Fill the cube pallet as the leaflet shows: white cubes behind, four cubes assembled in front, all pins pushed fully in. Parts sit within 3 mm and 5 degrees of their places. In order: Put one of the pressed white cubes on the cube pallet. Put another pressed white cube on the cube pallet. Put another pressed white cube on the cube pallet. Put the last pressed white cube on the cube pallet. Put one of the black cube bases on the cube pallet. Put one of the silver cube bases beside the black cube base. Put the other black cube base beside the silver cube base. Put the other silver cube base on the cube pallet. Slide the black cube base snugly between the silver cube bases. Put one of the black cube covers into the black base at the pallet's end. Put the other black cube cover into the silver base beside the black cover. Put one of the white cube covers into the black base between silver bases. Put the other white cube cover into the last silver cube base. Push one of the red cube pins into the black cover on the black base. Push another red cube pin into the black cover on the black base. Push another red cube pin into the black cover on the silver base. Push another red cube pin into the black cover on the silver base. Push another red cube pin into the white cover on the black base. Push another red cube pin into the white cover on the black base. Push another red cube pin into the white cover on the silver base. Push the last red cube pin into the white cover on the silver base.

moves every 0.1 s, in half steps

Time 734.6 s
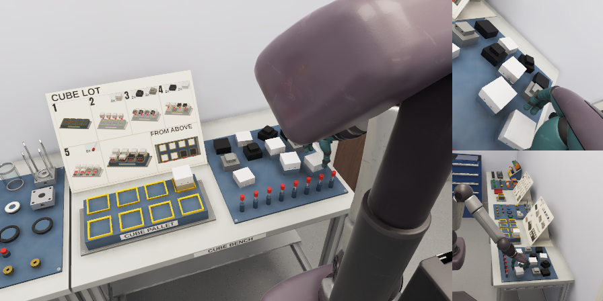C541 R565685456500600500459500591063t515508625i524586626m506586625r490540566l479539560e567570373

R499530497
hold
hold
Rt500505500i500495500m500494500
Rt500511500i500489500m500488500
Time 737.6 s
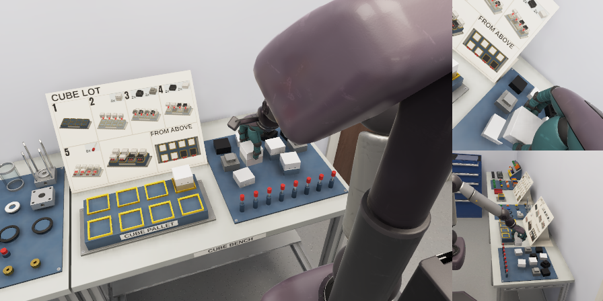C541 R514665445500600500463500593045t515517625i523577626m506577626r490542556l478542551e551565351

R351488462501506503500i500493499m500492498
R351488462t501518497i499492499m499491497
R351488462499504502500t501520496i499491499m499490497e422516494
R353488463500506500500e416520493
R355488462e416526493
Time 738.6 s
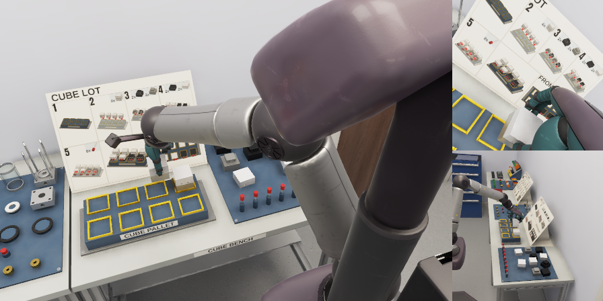C541 R449666429500600500469500595045t515517624i524577625m506576625r490542556l478542551e519575349

R480550495
R493548496500500500500
R499532497
hold
hold
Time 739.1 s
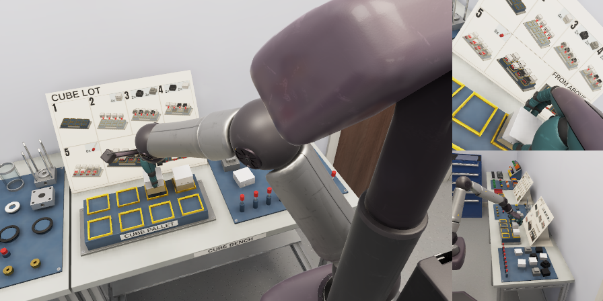C541 R446675429500600500470500595045t515517624i524577625m506576625r490542556l478542551e513578350

hold
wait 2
R502504497
R502510497
R504516498
R503516499t500515498i499493499m500493498
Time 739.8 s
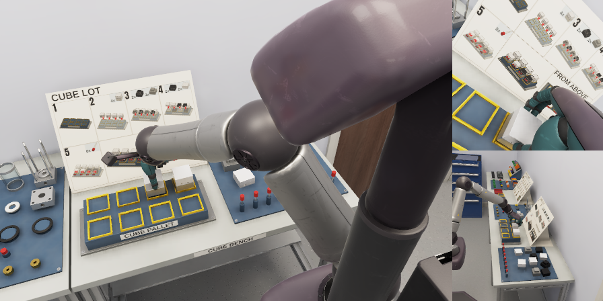C541 R446677428500600500470500595045t515517624i524577625m506576625r490542556l478542551e512579350

Rt500505500i500498500m500497500
R504504498t500499500i500501500m500501500
Rt500497500i500503500m500503500
Rt500495500i500505500m500505500
Rt500494500i500506500m500506500r500500503l500499504
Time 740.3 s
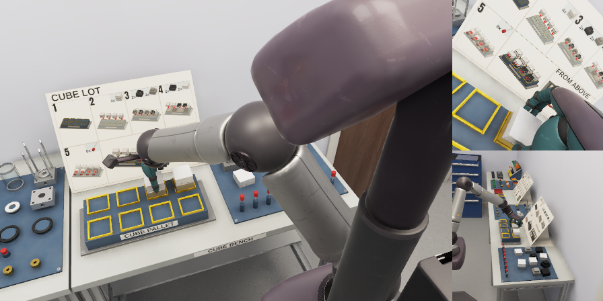C541 R446679428500600500470500595052t514513625i524580626m506580626r490542556l478542551e511579350

Rt501496500i500504500m500504500r500499504l500499503
Rt501499500i500501500r500498507l501498506
Rr500500504l501500503
Rr500501503l500500503
Rr500500502l500500502
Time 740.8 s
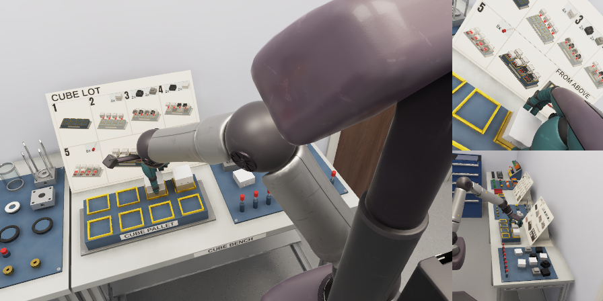C541 R446679428500600500470500595059t515510625i524583626m506584626r490542563l478540557e511579350

Rr500500502
hold
Rr500499501l501500501
R503494499r500499501
R504472500
R511450502500498500500
R533444507500490500500l500499500
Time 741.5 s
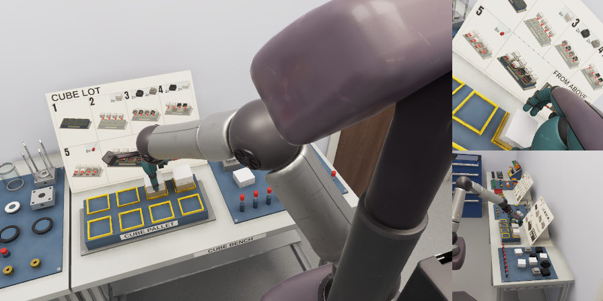C541 R447675429500600500469500595059t515510625i524583626m506584626r490541566l479540559e513578350

R558454515500478500500i500501500
R590476524500466500500
R609492531500456500500t500499500m500501500e598464543
R614502531500454500500e597472544
R608504530500454500500e591480543
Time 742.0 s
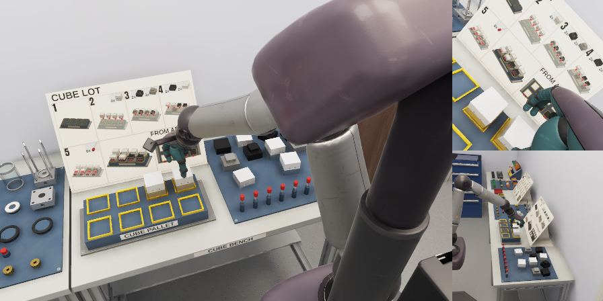C541 R466670434500600500446500584060t515509625i524584626m506584626r490540566l479539559e533570357

R603506530500456500500i500501500e586488543
R603506530500456500500e580492542
R605506531500456500500e573498538
R606506532502456501500t500499500m500501500e570502536
R617506533502450501500
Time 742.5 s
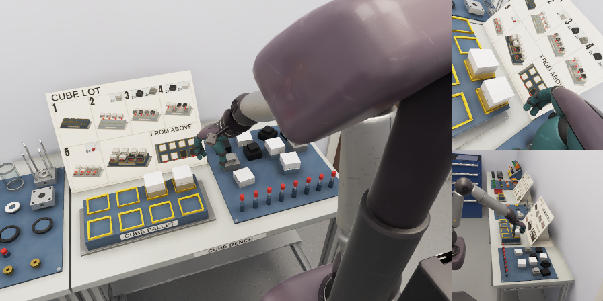C541 R489672441501600500421501561061t515509625i524585626m506585626r490540566l479539559e550568366

R630506538502444501500i500501500
R642508543499440502500
R651510543499438502500t500499500m500501500
R652510544500436500500
R653512543500436500500i500501500
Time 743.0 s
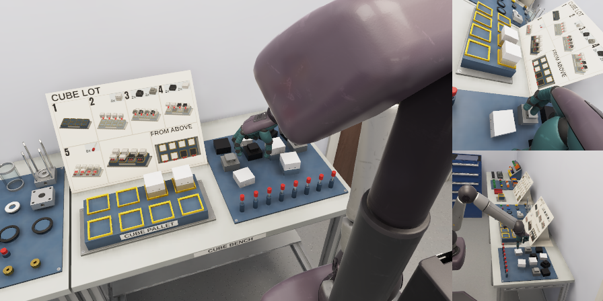C541 R520674450500600501402500519063t515508625i524586626m506586626r490540566l479539559e566573378

R639512539498442499500
R623512534499450497500
R590518524499464497500
R559528513499478497500
R529526505
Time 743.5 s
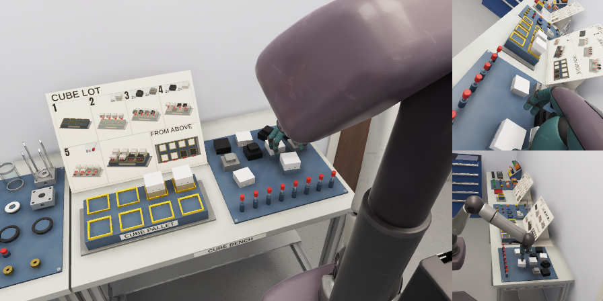C541 R543677457500600500401500485064t515508625i524586626m506586626r490540566l479539559e576581390

hold
hold
R501500498500500500500
hold
hold
hold
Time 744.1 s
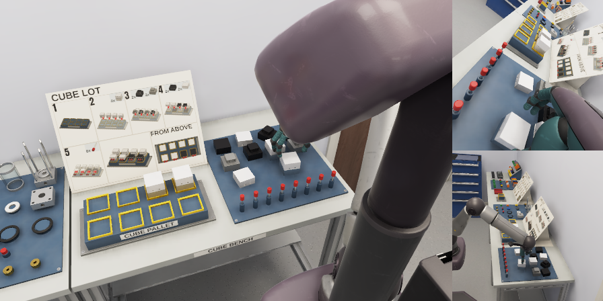C541 R546680458500600500402500483064t515508625i524586626m506586626r490540566l479539559e576583391

R499520497
R497542498
R497554498
R498548499e499516522
R501530498
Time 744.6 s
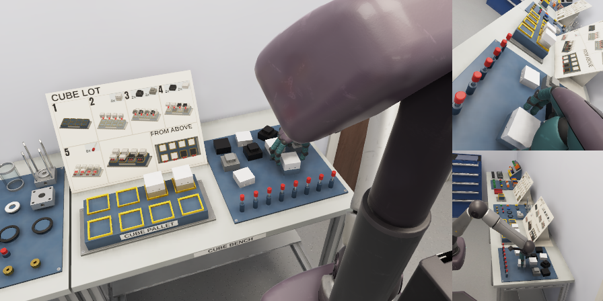C541 R545688458500600500401500483064t515508625i524586626m506586626r490540566l479539559e577586395

hold
hold
Rt500504500i500495500m500494500
Rt500510500i500489500m500488500
Rt500510500i500489500
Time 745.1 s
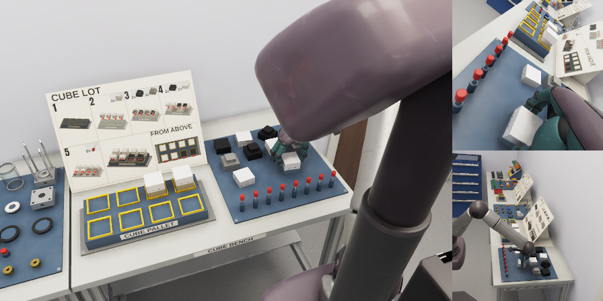C541 R546689458500600500401500483049t515514625i524579626m506578626r490540566l479539559e577586396

Rt500503500i500495500
Rt500503499i500498499m500497499
Rt501516497i499492498m500492497r500500498l500501498
Rt502528494i499487498m500487496r500500497l501500497
Rt502531492i499485497m500485495r500500497l501501497
Rt502532492i499484497m500483495r500500497l501501497
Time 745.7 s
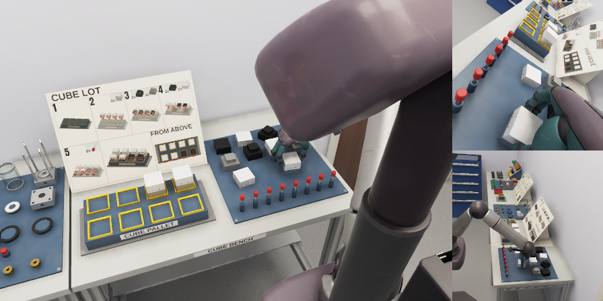C541 R546690458500600500401500483044t515517624i524576625m507576625r490540563l479540556e577586396

R499498497t502530492m499484495r500500497
Rt502527494i498486498m499485496r500500497l500500498
Rt502524495i498488498m499487497r500501497l500500498
Rt502521496i499489498m500489497l500500498
Rt501518497i499491499m500490498r500501497l500501498
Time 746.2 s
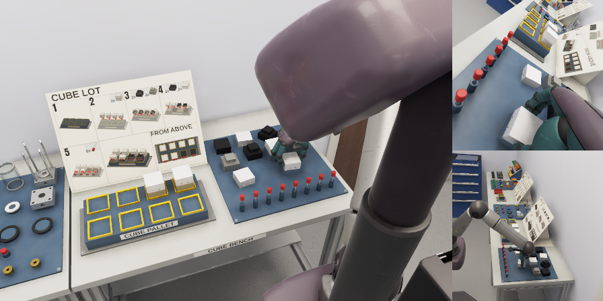C541 R546689458500600500402500483045t515516624i524575625m506575625r490541558l479540553e577586395

R501494498t501514498i500493499m500492498l500501498
R501472498t501513498i499494499m500493498r500501498
R499442497t501512498l500501499
R491414495t501513498r500502499
R475402490t501517497i500492499m500491498
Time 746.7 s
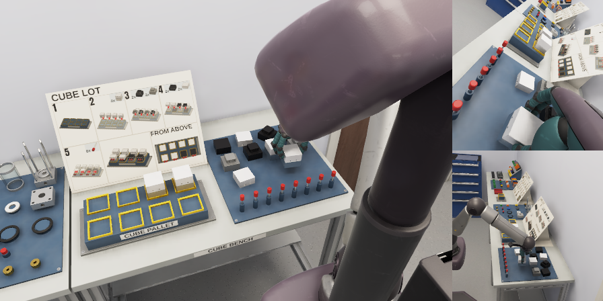C541 R545679458500600500401500483045t516515624i523575625m506575625r490543556l478542551e576583392

R446410482500498500500t501521496i500491498m500490497
R414428473500496500500t501522496i499490498
R385454463500496500500t501521496
R367474458500496500500m499490497
R358484455499496502500
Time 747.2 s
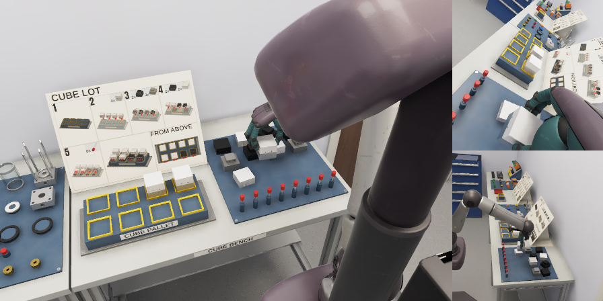C541 R522667451501600500402501480045t515515624i524575625m506575625r490543556l478542551e568576384

R353488454499496502500
R351488453502494501500
R351488453502494501500
R352488452
R353488454499496502500
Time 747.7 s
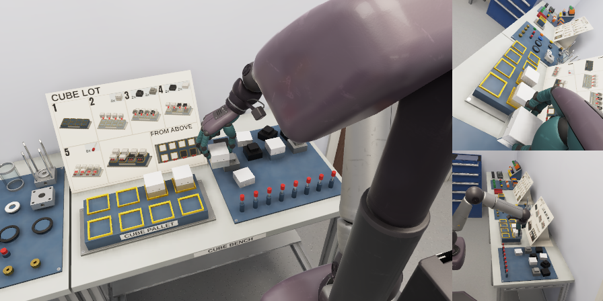C541 R488665441500600500403500477045t515515624i524575625m506575625r490543556l478542551e558575383

R353488454499496502500e437512510
R353488454502494501500
R354488453502494501500
R354488453
R358488455501496503500
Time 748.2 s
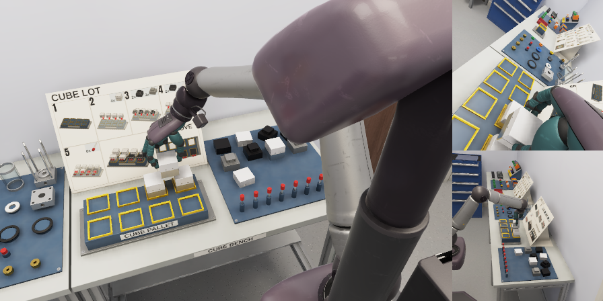C541 R454663431500600500404500473045t515515624i524575625m506575625r490543556l478542551e542579386

R361490457501496503500
R377500461502496501500
R395516467500496500500
R428532477
R455544486
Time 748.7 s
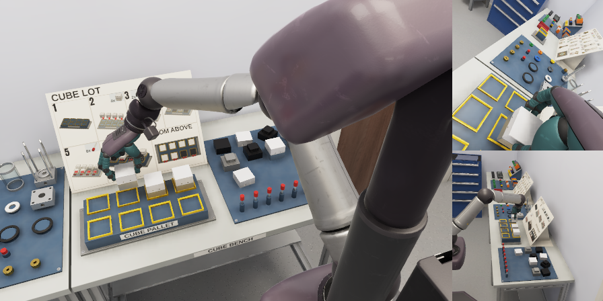C541 R430666423501600500405501470045t515515624i524575625m506575625r490543556l478542551e526588389

R480550491
R491548495
R499532497
hold
R504500498
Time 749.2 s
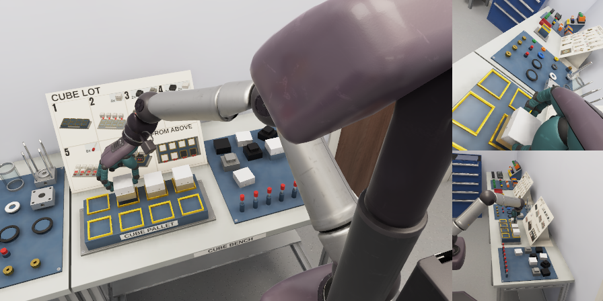C541 R427675423500600500405500470045t515515624i524575625m506575625r490543556l478542551e523592391

hold
hold
hold
R503504499499498502500
R504510500498498503500
R504516500498498503500
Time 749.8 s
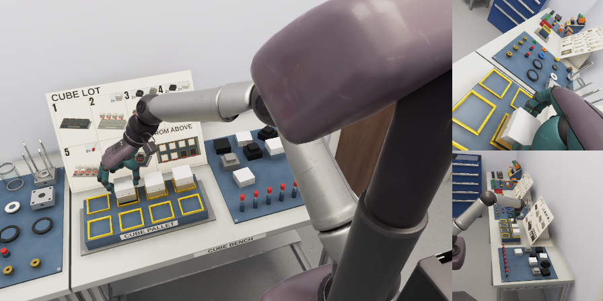C541 R427677423499600499405499469045t515515624i524575625m506575625r490543556l478542551e523592392

R503518499t500516497i500493499m500492498
R503512499t500506500i500498500m500497500
Rt500499500i500501500m500501500
R503500499t500497500i500503500m500503500
Rt500495500i500505500m500505500
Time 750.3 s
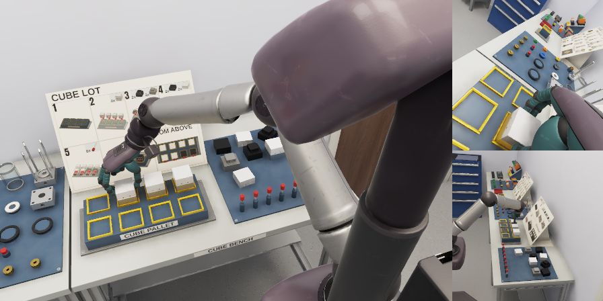C541 R427679423499600499405498469050t515513624i524578625m506578626r490543556l478542551e523593393

Rt500494500i500507500m500508500r500498504l500498504
Rt500498500i500505500m500505500l500499503
Rr500498507l501498505
Rr500499504l501500503
Rr500500504l500500503
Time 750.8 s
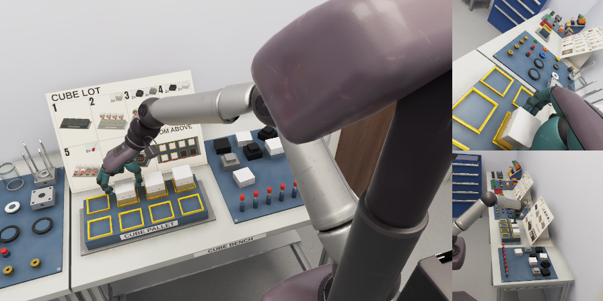C541 R427679423499600499405498469059t515510624i524583625m506583626r490541563l478540557e523593393

Rr500500502l500500502
Rr500500502
Rr500500502l500500501
Rl500500501
R503494499r500499501
R504474500l501499501
R508452502
R526444511500508500500
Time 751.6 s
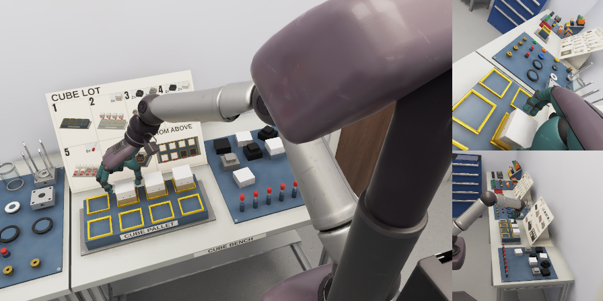C541 R427675423499600499405498469059t515510624i524583625m506583626r490540566l479539559e524592393

R550452522500516500500e535462476
R579472534500528500500
R598490545500538500500i500501500m500501500
R617502554498548499500
R625506559498552499500t500499500
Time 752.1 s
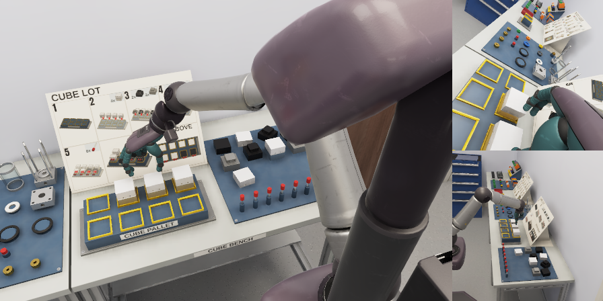C541 R444670431498600499400498492059t515510624i524584625m506584626r490540566l479539559e535582387

R631508562500554500500
R632508563501556498500i500501500m500501500
R633508561501556498500
R633506561499556497500t500499500
R633506561499554497500
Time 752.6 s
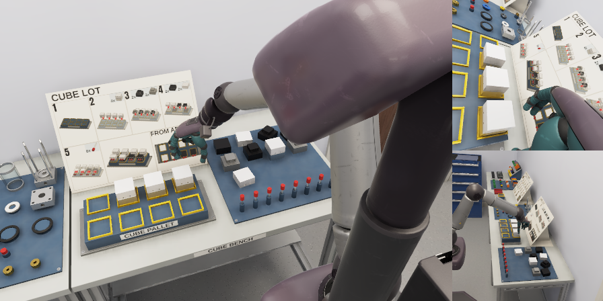C541 R474672446498600499406499535061t515509624i524585625m506585626r490540566l479539559e548574380

R632508563501554498500
R632508563501554498500e516488480
R632508563500554500500t500499500i500501500m500501500e511492485
R631506562500556500500e508494491
R632508560501556498500
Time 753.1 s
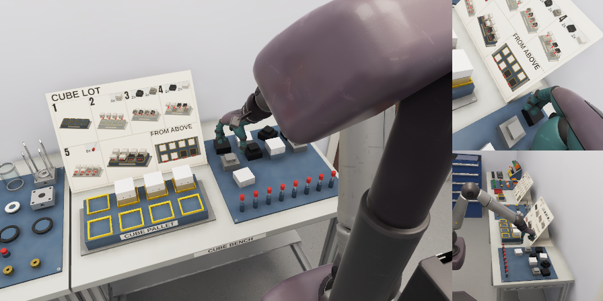C541 R504674460498600499430499571063t515508624i524586625m506586626r490540566l479539559e553572376

R631506562501554498500
R629508561499554497500
R617508554499548497500
R595508543501540498500t500499500i500501500m500501500
R566516529501526498500
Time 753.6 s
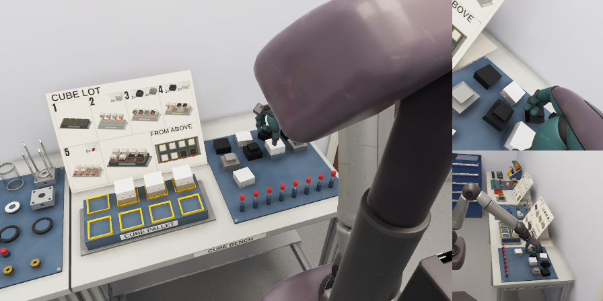C541 R531676473499600499463500593063t515508624i524586625m506586626r490540566l479539559e553573378

R541526517501514498500
R518522508501506498500
hold
hold
R501498498
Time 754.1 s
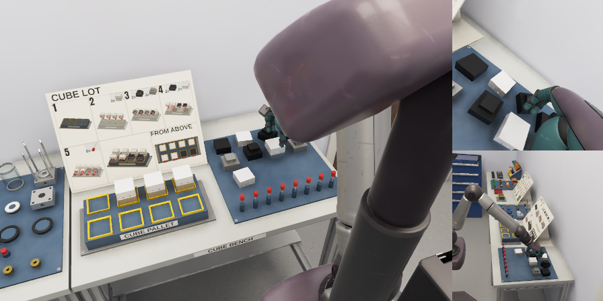C541 R536679476500600500469500595064t515507624i524587625m506587625r490540566l479539559e553574380

hold
hold
R501520498500502500500
R498542499
R498554499
R501548498
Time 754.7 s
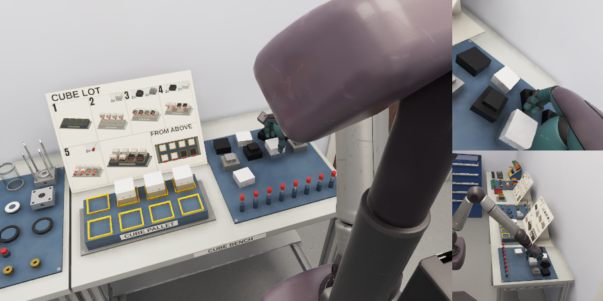C541 R536687476500600500470500595064t515507624i524587625m506587625r490540566l479539559e553576384

R501530498
hold
hold
Rt500506500i500494500m500494500
Rt500512500i500488500m500488500
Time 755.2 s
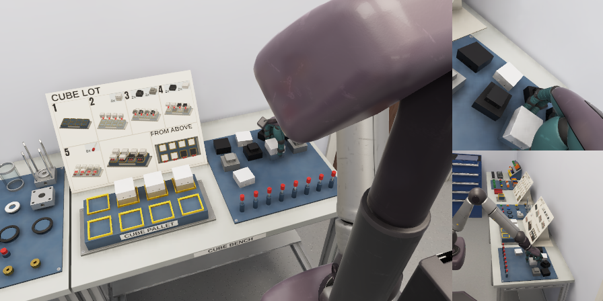C541 R536689476500600500470500595058t515510624i524583625m506583626r490540566l479539559e555577386

Rt500502500i500496500m500495500
Rt500508499i499496500m500496499r500501499l500500499
Rt501519497i499492499m500492498r500500497l500500498
Rt502531493i499485498m500486496l501500497
Rt502530492i499485497m499485496r500500497
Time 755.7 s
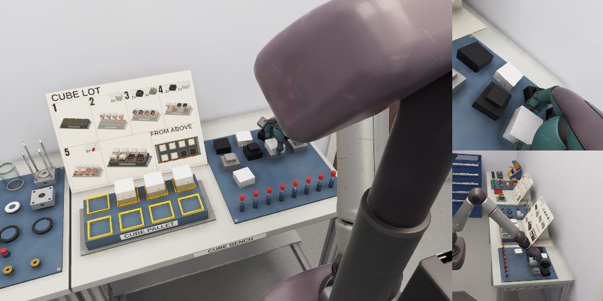C541 R536689476500600500470500595044t515518624i524577625m507578625r491540563l479539557e555577386

Rt502531492i499483497m499483496r500500497l501501497
Rt503530492r500500497
Rt503528493i498484497m500485496r500500497l500500498
Rt502526494i499487498m500487497r499500497l500500498
Rt502522495i499489498m500489497l500500498
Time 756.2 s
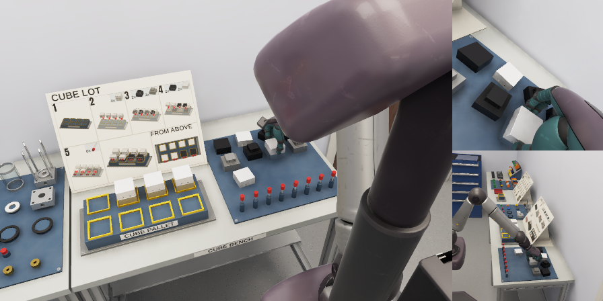C541 R536689476500600500470500595044t515518624i524577625m507577625r490540559l479540553e555577386

R502494497t501518497i499491499m499491498r500501498l500501498
R501472498t501517497r500501498
R499446497t501516497l500501499
R488420493i500492499m500492498r500501499
R472410484l500501499
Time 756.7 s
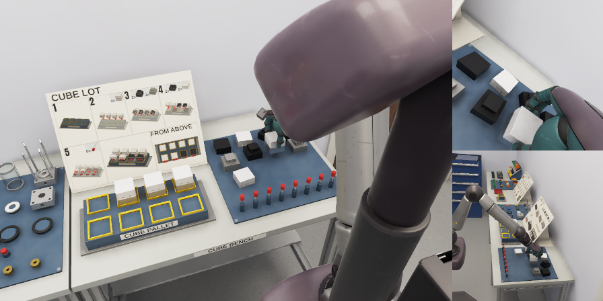C541 R535682475500600500470500595045t515517624i523577626m506577625r490541557l479541551e552575381

R443420471t501517497i499491499m500491498r500502499
R415440460
R389462448t501518496i499491498
R376474440
R369480435e432498442
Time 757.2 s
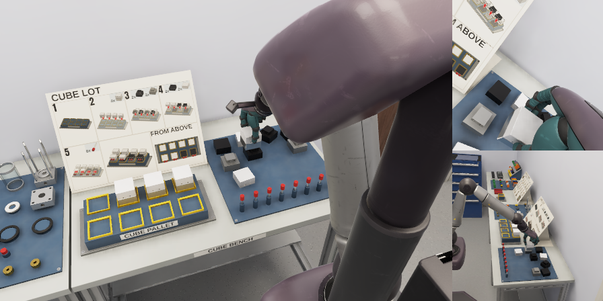C541 R512669465500600500470500595045t515517624i523577625m506577626r490543556l478542551e541570368

R367482434t502521496i499489498m500489497r499501500
R364482435t502524495i499488498m500488496
R364480435
R364480435
R365480434
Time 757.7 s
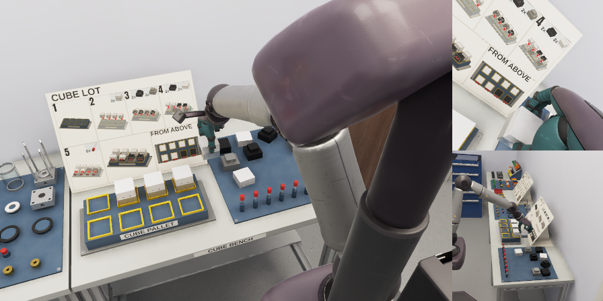C541 R481665451500600500470500595045t515517624i523577625m506576625r490543556l478542551e527572355

R367482435
R366480436501500503500
R366480436e436532456
R367480435e434536457
R367480435e434540462
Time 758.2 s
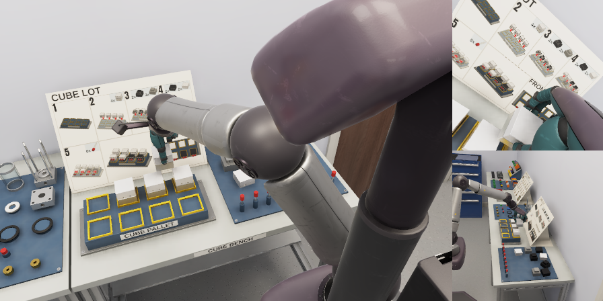C541 R450662436500600500470500595045t515517624i523576625m506576625r490543556l478542551e513578345

R367480435e438542471
R367482435t502523495i499489498m499489497
R369484436
R376492440
R390506446
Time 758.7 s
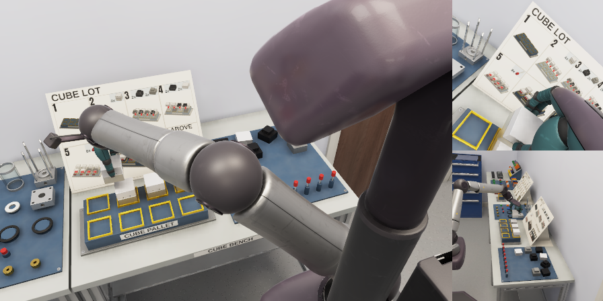C541 R420659422500600500470500595045t515517624i523577625m506576625r490543556l478542551e499588340

R416524458
R443538471
R468548484
R483552490
R492554493
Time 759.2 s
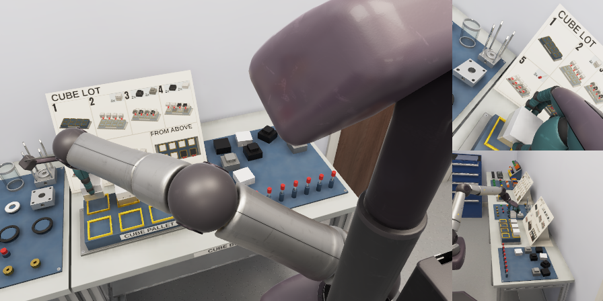C541 R409668417500600500470500595045t516517624i523577625m506576625r490543556l478542551e490598339

R498548496
R501532498
Rt500523495
hold
hold
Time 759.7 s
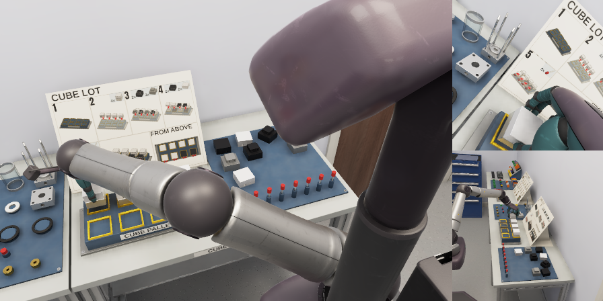C541 R408675417499600500470500595045t515517624i523576625m506576625r490543556l478542551e489601339

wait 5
R504502498
R504506498
R504512498
R503514499
R503516499500500500500
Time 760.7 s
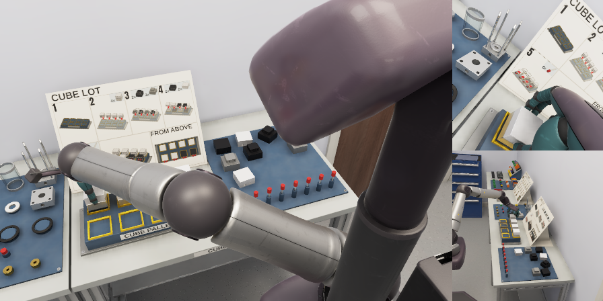C541 R408678417499600500470500595045t514517624i523576625m506576625r490543556l478542551e488601339

R503514499t501517497i500492499m500492498
R503508499t500506500i500497500m500497500
Rt500499500i500501500m500501500
Rt500497500i500503500m500503500
Rt500495500i500505500m500505500
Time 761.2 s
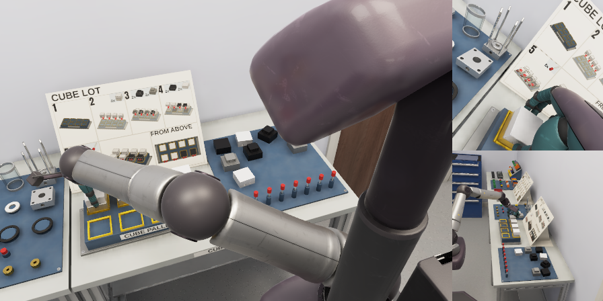C541 R408680417499600500470500595049t515515624i524578625m506579625r490543556l478542551e487602339

Rt500494500i500506500m500506500r500498503l500499504
Rt500496500i500503500m500504500r500499503l500499503
Ri500501500m500501500r500498506l501498505
Rr500499503l500500503
Rr500500502l500500503
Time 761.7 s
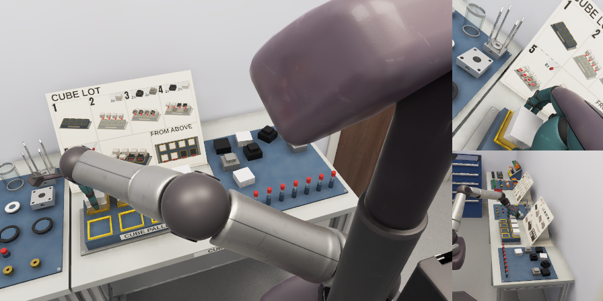C541 R408680417500600500470500595059t514510624i524583625m506583625r490541562l478540556e487602339

Rt501501500r500500502l500500502
hold
Rr500500502l501500501
Rr500500502l501500501
R503494499
R503472499l500499501
R508450502r500499501
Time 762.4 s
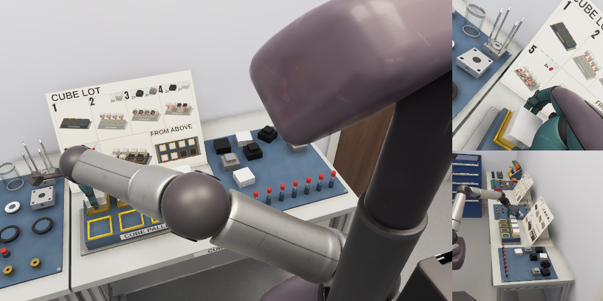C541 R408679417500600500470500595058t515510624i524583625m506583625r490541565l479540559e488602339

R530442513
R554450527t500501500m500499500
R582470543i500499500
R603488553
R620500560t500506500i500497500m500498500r500500499
